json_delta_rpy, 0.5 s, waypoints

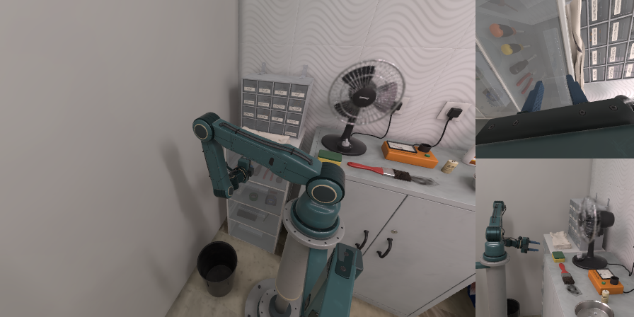R 311 -286 181, 0 -98 -17, 0 -17 98, 45. Camera 57 420 719, 35 -75 -57, -91 -42 0

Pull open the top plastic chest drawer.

{"arm": {"position": {"x": -0.5, "y": -47.2, "z": 2.2}}}
